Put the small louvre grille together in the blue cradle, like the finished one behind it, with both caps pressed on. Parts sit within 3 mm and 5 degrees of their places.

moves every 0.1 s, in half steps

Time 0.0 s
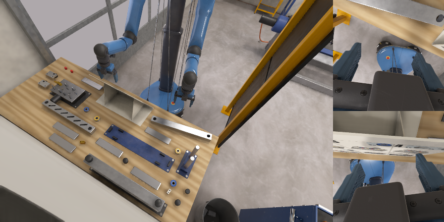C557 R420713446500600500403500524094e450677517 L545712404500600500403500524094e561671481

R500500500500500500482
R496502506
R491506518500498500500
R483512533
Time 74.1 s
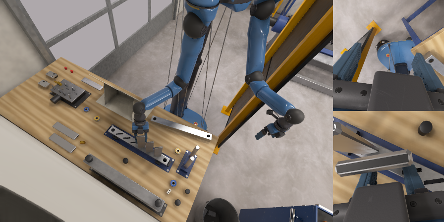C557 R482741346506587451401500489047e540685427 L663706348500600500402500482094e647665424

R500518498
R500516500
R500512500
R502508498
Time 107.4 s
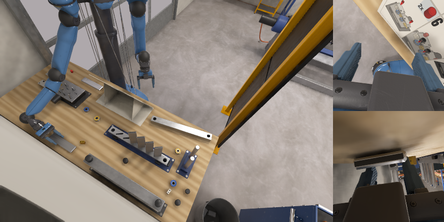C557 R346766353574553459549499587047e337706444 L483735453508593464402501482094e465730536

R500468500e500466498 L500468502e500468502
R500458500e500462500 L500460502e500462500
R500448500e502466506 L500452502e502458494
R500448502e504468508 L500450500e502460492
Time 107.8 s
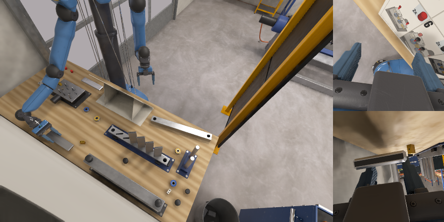C557 R346756353574553459549500587047e338699444 L483725453508593464402501482094e465723536

R500456502e502464504 L500454500e502460496
R500460500e500460500 L500460500e500460500
R500462500e500458498 L500464500e500460502
R500460500e500458498 L500462500e500460502
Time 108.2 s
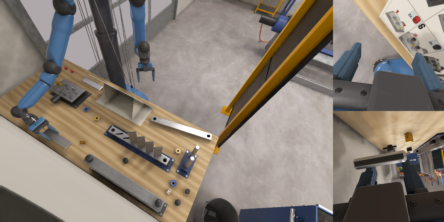C557 R346748353574553459549499587047e338690444 L483716453508593464402501482094e465714535

R500458500e500460500 L500458500e500460500
R500460500e500460500 L500460500e500460500
R500460502e500462500 L500462502e500460502
R500458500e500462502 L500460502e500460500
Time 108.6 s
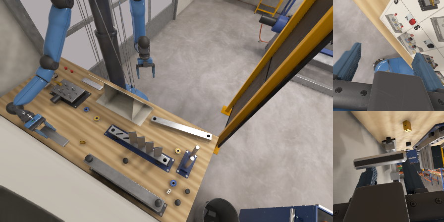C557 R346738353574553459549500587047e338681444 L483707453508593464402501482094e465705535

R500462500e500460500 L500462500e500462502
R500460500e500460500 L500460500e500460500
R500460500e500460500 L500462500e500460502
R500460502e500460500 L500462500e500460502
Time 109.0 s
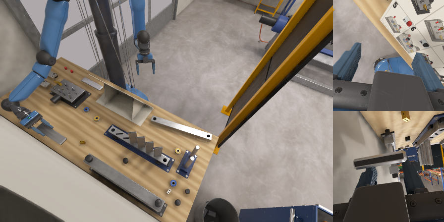C557 R346730353574553459549499587047e338673444 L483699453508593464402501482094e465696535

R500458502e500460500 L500460502e500460500
R500460500e500460500 L500460502e500460500
R500464500e500458498 L500464500e500462502
R500472500e498454494 L500472500e498462508
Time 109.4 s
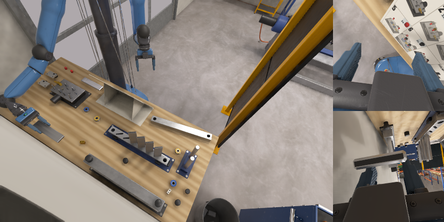C557 R346722353574553459549500587047e338664444 L483690453508593464402501482094e465687535

R500484500 L500484500
hold
hold
hold
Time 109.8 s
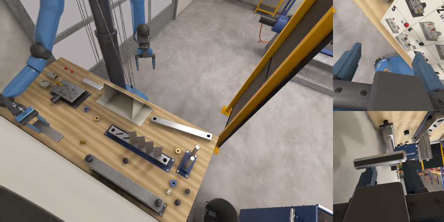C557 R346721353574553459549499587047e337660443 L483689453508593464402501482094e465685536

hold
R510496508
R523496515498498500500
R535496523496496504500
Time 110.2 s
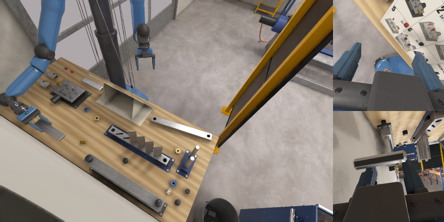C557 R350720355574553459548501588047e339664446 L482689453508593464402501482094e465685536

R545494525496494506500
R553494520492488510500
R556496512486482514500
R554500508487478518500
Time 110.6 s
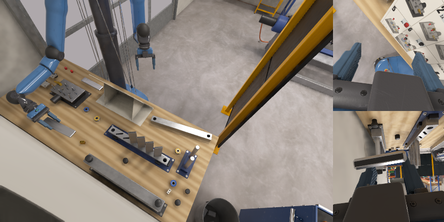C557 R361720359573558463538511592047e347671453 L483689453508593464402501482094e465685536

R552500506487478520500
R554498506485478521500
R554496504485476519500
R554498504485476519500
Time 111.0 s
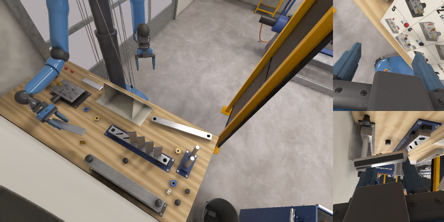C557 R373720359569565469518526595047e353673455 L483689453508593464402501482094e465685536

R554498506485478521500
R552498506485478521500
R552498504485478521500
R550498504487478520500
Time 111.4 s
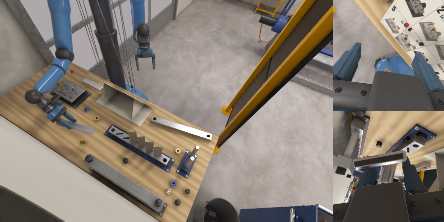C557 R385720360563573472496538592047e359674456 L483689453508593464402501482094e465685536

R548498504487478520500
R544498503485478519500
R542498503485478519500
R542496503485478521500
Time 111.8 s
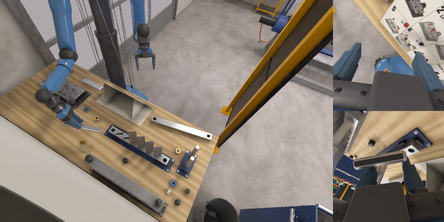C557 R395719360555579474474546585047e365675456 L483689453508593464402501482094e465685536

R542498505485478521500
R542498503485478521500
R542498503485478521500
R542498503485478521500
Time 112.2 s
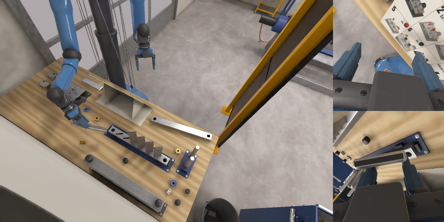C557 R405719361546585473453549573047e370675456 L483689453508593464402501482094e465685536

R542498503487478520500
R542496503487478520500
R540496503485478521500
R540498503485478521500
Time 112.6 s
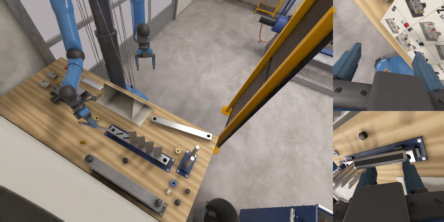C557 R414719361536588471433547558047e375674456 L483689453508593464402501482094e465685536

R542500503485478521500
R546500502485478521500
R548502500487478520500
R548502500487478520500
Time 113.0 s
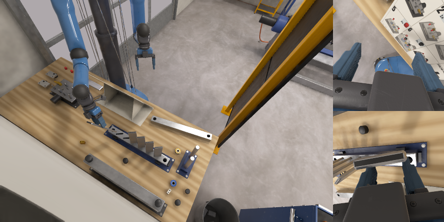C557 R424719361527590467418539541047e381673456 L483689453508593464402501482094e465685536

R550502500485478521500
R552504502485478521500
R552504504487478520500
R550502502487478520500
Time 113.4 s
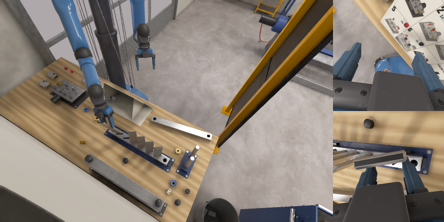C557 R436720361518590461407528522047e388671456 L483689453508593464402501482094e465685536

R550500500485478521500
R550502500485478521500
R552500500485478521500
R550502500487478520500
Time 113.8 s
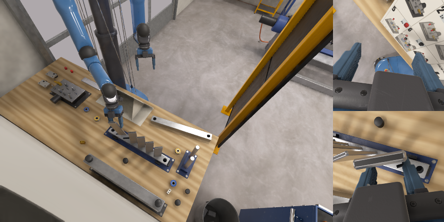C557 R447721361511588454401514503047e395669455 L483689453508593464402501482094e465685536

R548506500487478520500
R540514501489482516500
R530520501492488512500
R518522501494494506500
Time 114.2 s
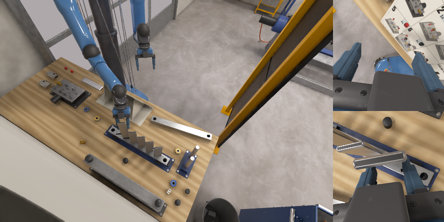C557 R456725361506585448400501490047e402665454 L483689453508593464402501482094e465685536

R508518502496496502500
R500510502
hold
hold
hold
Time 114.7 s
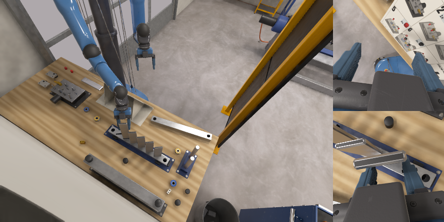C557 R456727361506585448401501489047e403664454 L483689453508593464402501482094e465685536

R500504502
R498508500
R498510500
R498514500
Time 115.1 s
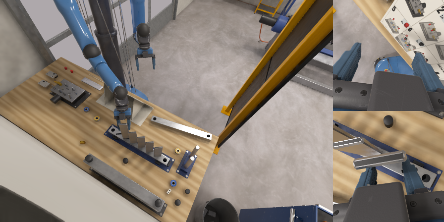C557 R456729361506585448401501489047e403664454 L483689453508593464402501482094e465685536

R498516500
R498514500
R500508500500500500500
hold
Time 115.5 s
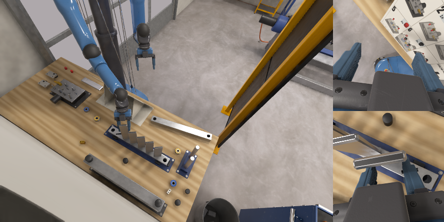C557 R456732361506585448401501489047e403664453 L483689453508593464402501482094e465685536

hold
R500504502
R500512502
R500518500
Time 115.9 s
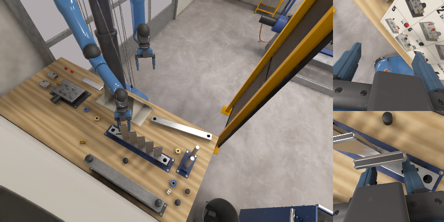C557 R456733361506585448401501489047e404663453 L483689453508593464402501482094e465685536

R500520500
R500520500
R500520500
R500516500e510480488
